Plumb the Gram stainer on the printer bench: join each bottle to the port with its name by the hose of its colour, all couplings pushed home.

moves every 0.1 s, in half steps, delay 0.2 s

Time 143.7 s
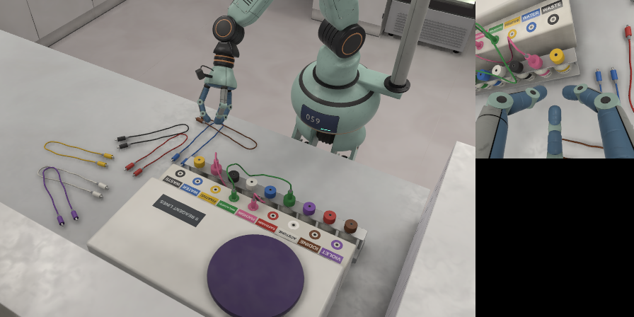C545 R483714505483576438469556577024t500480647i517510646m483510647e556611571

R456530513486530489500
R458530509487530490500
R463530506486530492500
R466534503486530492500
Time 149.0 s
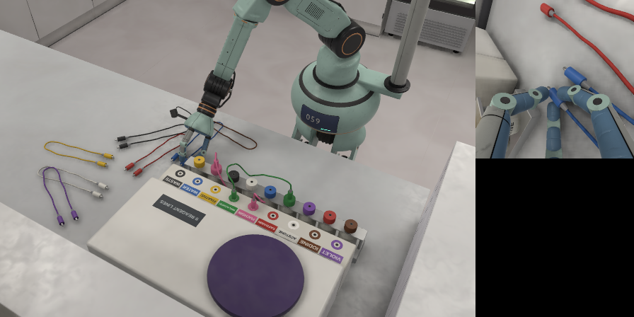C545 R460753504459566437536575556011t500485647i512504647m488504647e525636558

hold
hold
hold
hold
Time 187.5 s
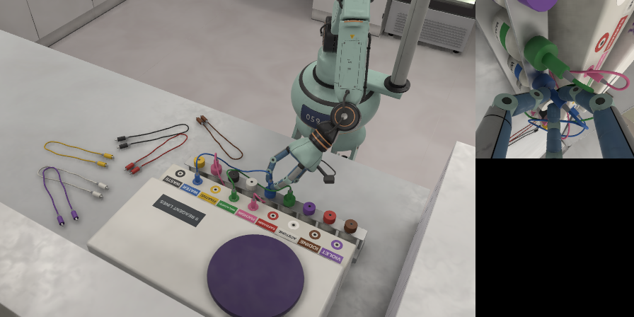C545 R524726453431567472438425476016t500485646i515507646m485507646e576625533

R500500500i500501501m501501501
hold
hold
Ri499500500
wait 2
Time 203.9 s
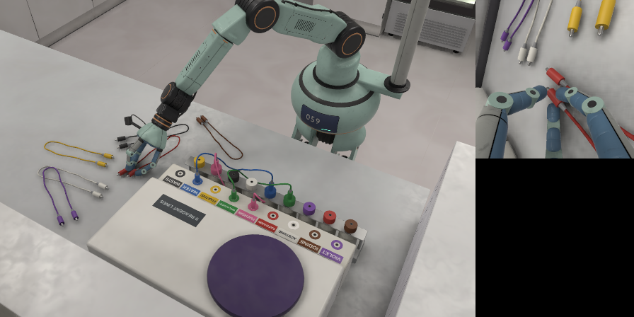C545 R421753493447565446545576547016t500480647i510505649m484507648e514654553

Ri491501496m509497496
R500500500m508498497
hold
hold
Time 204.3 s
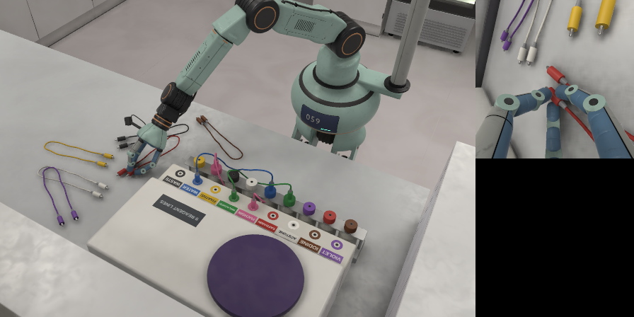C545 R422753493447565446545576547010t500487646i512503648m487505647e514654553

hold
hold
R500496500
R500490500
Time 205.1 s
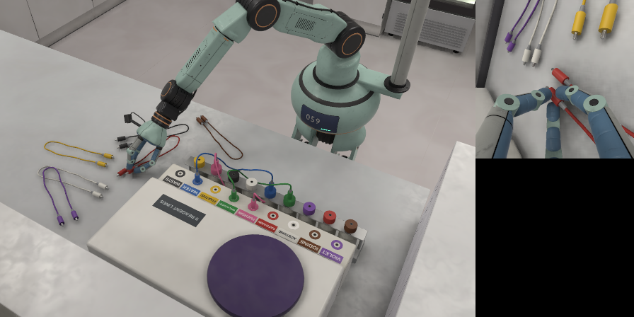C545 R421749493447565445545576547010t500487646i512503648m487505647e515653554

R520416514500494508500
R524416518502494507500
R524420521503494506500
R526422522503492508500
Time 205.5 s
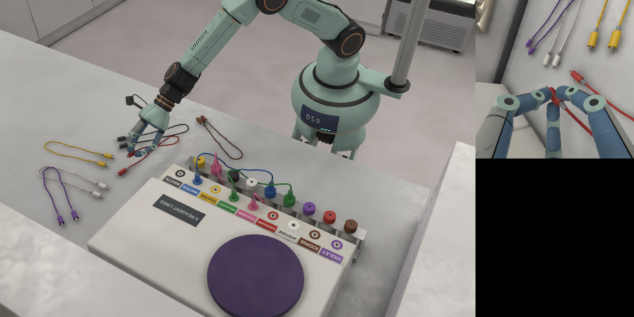C545 R425733496445562444539579548010t500487647i512503648m487505647e521642557

R531420522504490510500
R536422524506490508500
R540424522506488508500
R543426519506486508500
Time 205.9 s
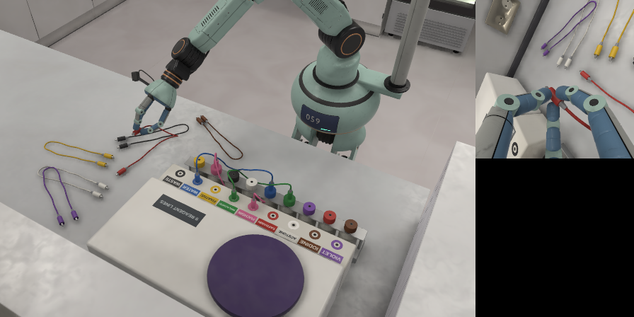C545 R431715501444559442530580553010t500487647i511503648m487505647e530629562

R547430515507486510500
R553432512509484511500
R558434509510482510500
R561436506510482510500
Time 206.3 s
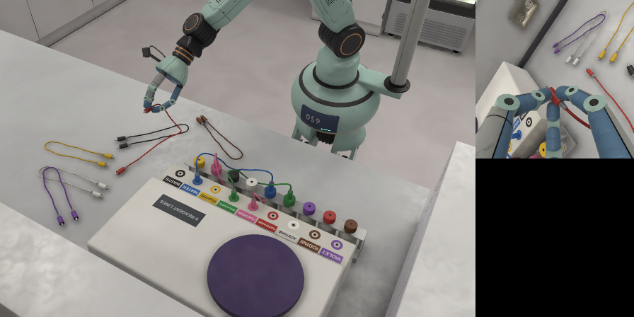C545 R441699505446558439518579559010t500487647i511504648m487505647e542618568

R564440503511480511500
R567444503511480511500
R566448500511480511500
R568450499511480511500
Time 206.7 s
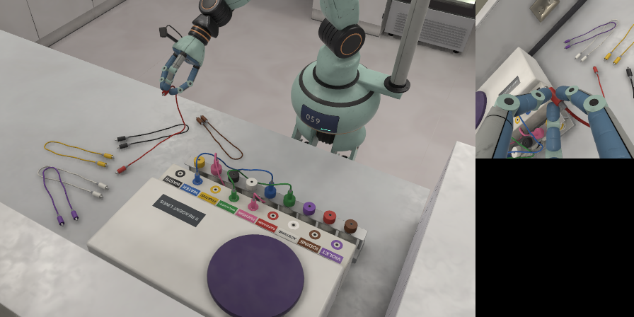C545 R455685506449558437503574567010t500487647i511504648m487505647e557610574

R571452496511480511500
R573454493511478511500
R576460490513476510500
R576466490513476510500
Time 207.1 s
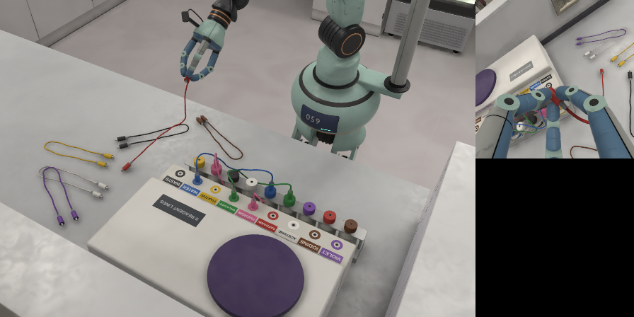C545 R470674506453559434486568572010t500487647i511504648m487505647e571605579

R580472486513476510500
R580478483514474511500
R582484482514472511500
R582488482513474510500
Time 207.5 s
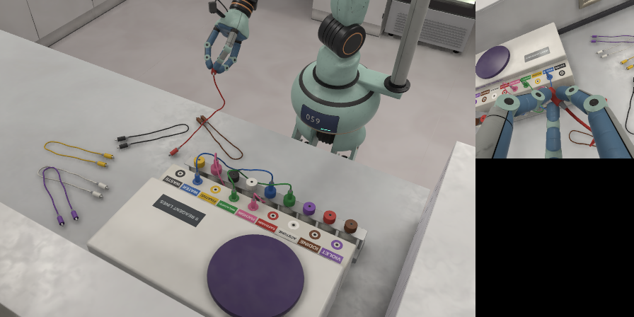C545 R488667503460562433467559574010t500487647i511504648m487505647e584602585

R580492478511472508500
R580498475511472508500
R583498475511472508500
R585496479513470510500
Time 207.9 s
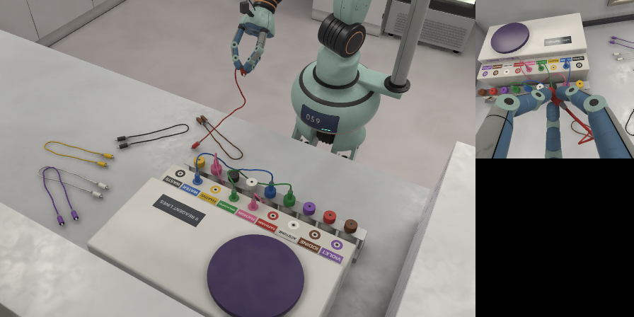C545 R507665498469566432447548570010t500487647i511504648m487505647e593602592

R587496482513470510500
R587494485511470508500
R586496486510468510500
R586500489511468511500
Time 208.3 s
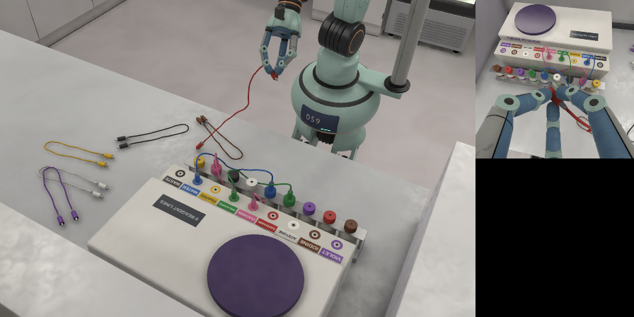C545 R526664494478570432430537561010t500487647i511504648m487505647e596603599

R585500490510470510500
R585500490509470511500
R588500493509468511500
R588498496509468511500
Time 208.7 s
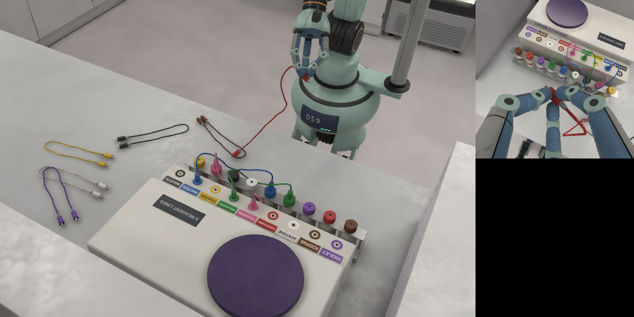C545 R545664492487574434415525545010t500487646i511504648m487505647e597603606

R585500499506468511500
R581504497506468511500
R578506492507468513500
R572510483510468513500
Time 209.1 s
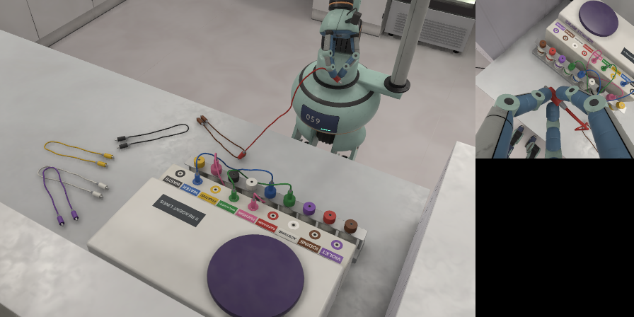C545 R564664491495577436404514525010t500487647i511504648m487505647e593604613

R565514476512470514500
R556518468512474517500
R545530457512476520500
R532538444513478521500
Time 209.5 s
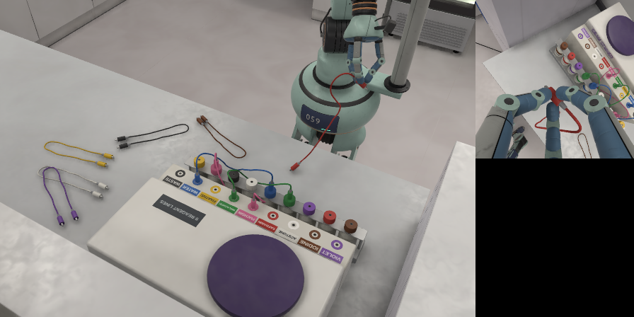C545 R579667487500581442400502503010t500487646i511504648m486505647e585604611

R516542438514486522500
R502546432514490522500
R488546429510494521500
R479546430509498520500
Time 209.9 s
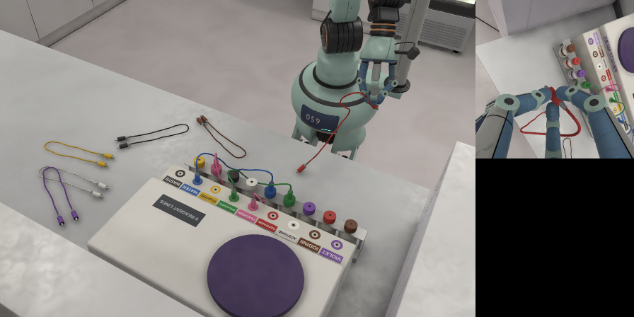C545 R585675475493587451402485489010t500487646i511504648m486505647e582602594

R474544430509500520500
R468544430507502521500
R466546431505502521500
R466548431503500523500
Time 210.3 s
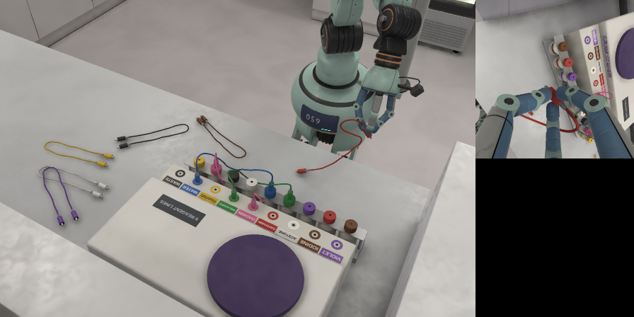C545 R580686460480588458405472485010t500487646i511504648m486505647e584605572

R466548434503500523500
R468548435503500525500
R468550438503498528500
R467552443503496531500
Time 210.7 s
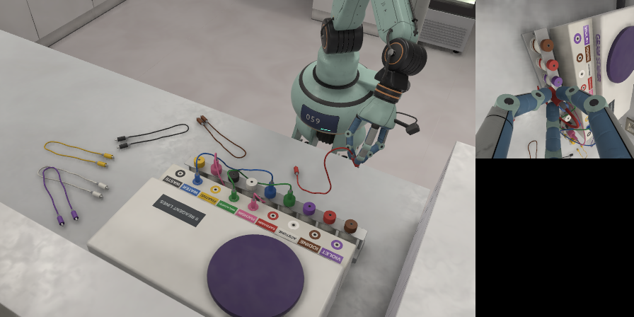C545 R572696445465586462411457484010t500487646i511504648m486505647e586611552

R468556455505494532500
R471560472506492531500
R480566486507494524500
R487570493509496517500
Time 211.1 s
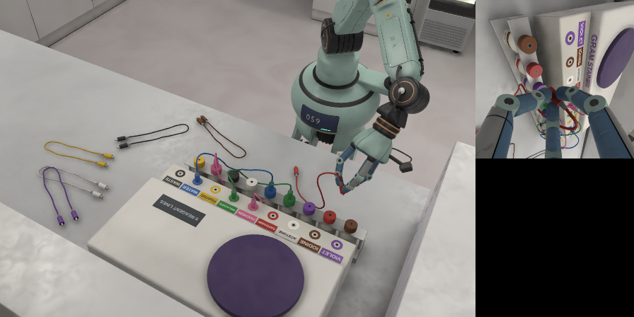C545 R564710433446576464426437477010t500487646i511504648m486504647e588623533

R493556496507496510500
R497538500506498506500
R499518501
hold
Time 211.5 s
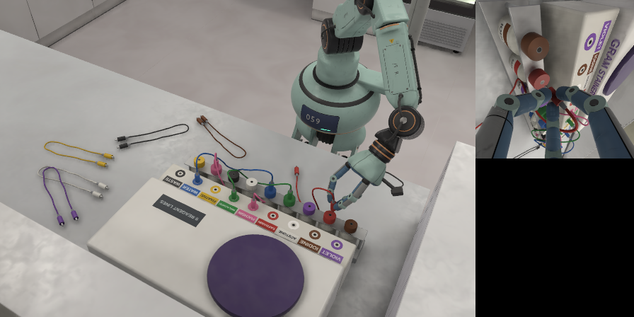C545 R562721432441573467432432472010t500487646i511504648m486504647e590629527

hold
hold
R500500497500500508500
R500500497503500517500
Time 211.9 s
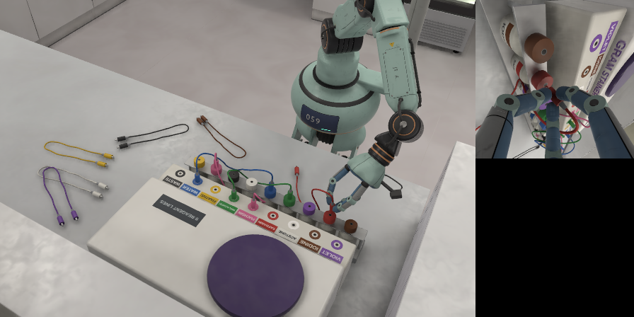C545 R562723432440573467432432472010t500487646i511504648m486504647e590630526

R501502499502500513500
hold
R499502499
R499504499
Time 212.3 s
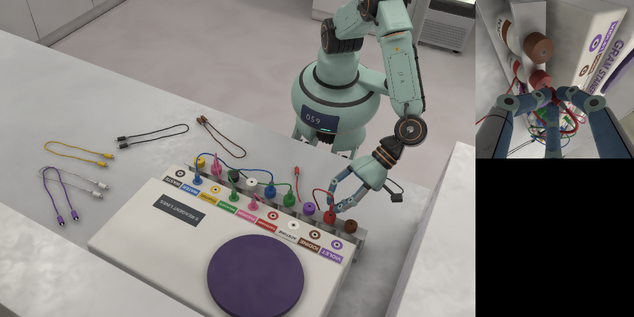C545 R562723432435568468438427471010t500487646i511504648m486504647e591632524

R500504500
R500504500
R500504500
hold
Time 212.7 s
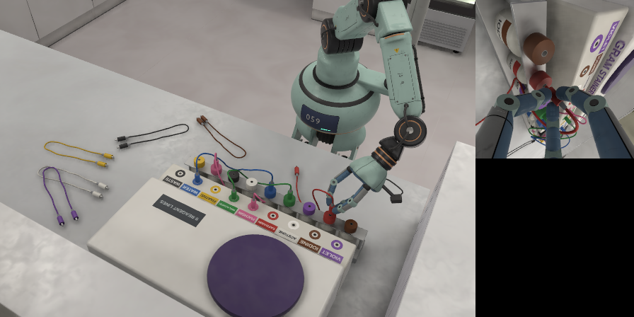C545 R562724432435568468438427471010t500487646i511504648m486504647e591633524

R500504500
R500504500
R499506499
hold
